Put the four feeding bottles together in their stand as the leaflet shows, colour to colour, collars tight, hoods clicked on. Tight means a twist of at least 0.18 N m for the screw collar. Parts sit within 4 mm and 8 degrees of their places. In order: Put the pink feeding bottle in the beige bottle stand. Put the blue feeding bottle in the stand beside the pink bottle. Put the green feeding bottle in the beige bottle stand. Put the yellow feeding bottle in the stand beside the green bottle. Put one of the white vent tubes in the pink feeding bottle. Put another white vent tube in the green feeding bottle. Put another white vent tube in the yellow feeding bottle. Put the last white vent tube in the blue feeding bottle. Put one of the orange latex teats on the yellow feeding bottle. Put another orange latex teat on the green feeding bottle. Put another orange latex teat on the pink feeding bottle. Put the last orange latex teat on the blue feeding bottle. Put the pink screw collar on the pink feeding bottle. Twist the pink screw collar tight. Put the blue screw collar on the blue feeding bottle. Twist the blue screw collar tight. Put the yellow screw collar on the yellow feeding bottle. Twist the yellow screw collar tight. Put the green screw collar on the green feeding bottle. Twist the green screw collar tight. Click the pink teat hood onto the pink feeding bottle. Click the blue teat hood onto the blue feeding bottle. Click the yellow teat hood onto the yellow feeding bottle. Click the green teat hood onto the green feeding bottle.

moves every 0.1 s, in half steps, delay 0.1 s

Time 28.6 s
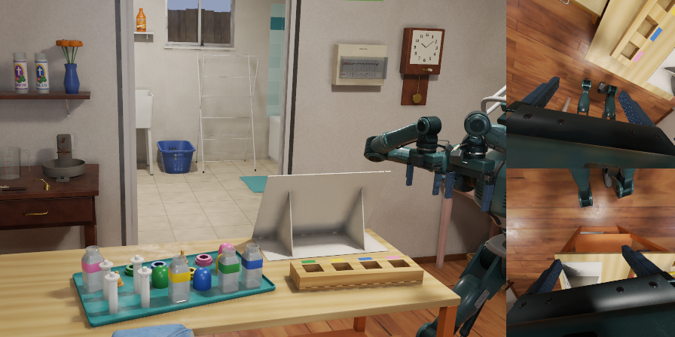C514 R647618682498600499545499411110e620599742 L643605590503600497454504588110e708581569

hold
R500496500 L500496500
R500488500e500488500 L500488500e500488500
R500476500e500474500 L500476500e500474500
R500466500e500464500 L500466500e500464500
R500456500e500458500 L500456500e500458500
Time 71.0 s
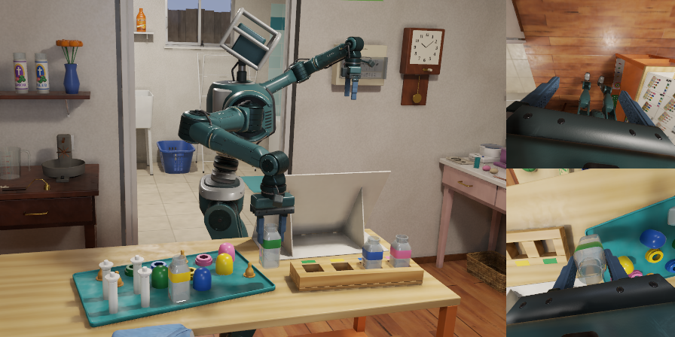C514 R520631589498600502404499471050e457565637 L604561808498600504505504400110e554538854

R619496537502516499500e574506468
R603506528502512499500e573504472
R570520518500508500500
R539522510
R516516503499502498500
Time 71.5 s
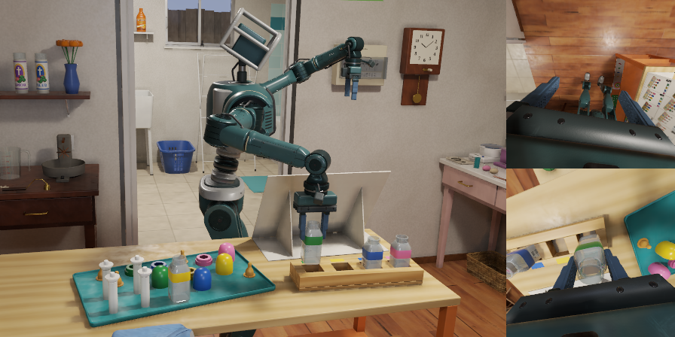C514 R546633596498600502402499482050e476566628 L605561808498600504505504400110e554538854

hold
hold
hold
R499506498
R499512496
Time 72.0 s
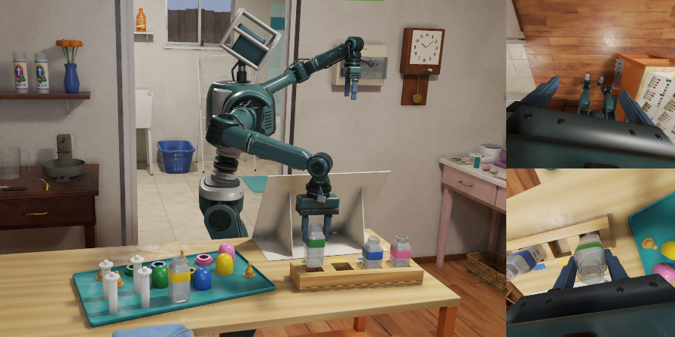C514 R547634596499600502401500483050e478566628 L604561808498600504505504400110e554538854

R499520498
R499528498
R499534498
R502536499
R500530500
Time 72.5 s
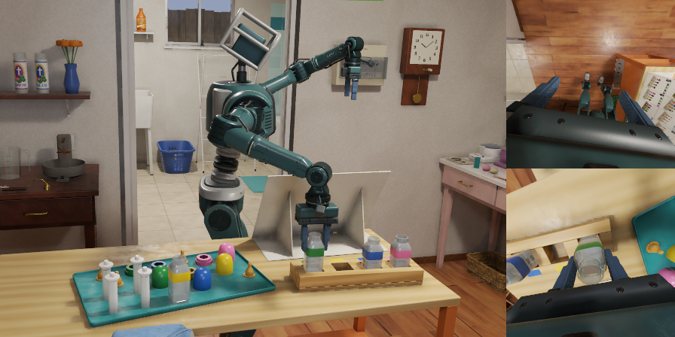C514 R547641596499600502401499483050e480566627 L604561808498600504505504400110e554538854

R501522502
R501512502
hold
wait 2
R500504500500500500519
hold
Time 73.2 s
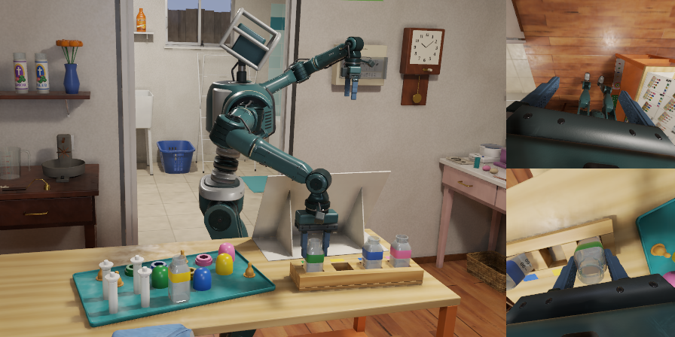C514 R547645596499600502401500483050e481566627 L604561808498600504505504400110e554538854

hold
R500500500
hold
hold
R500488500
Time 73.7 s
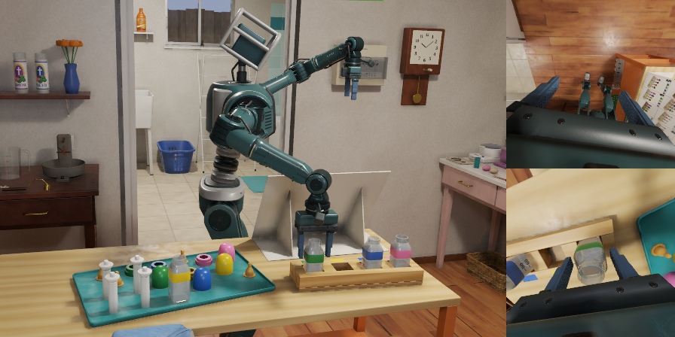C514 R547646596499600502401500483069e481566627 L604561808498600504505504400110e554538854

R498466501
R497444499e480502503
R495428498e479504505
R476430492500498500500
R440442479501494502500
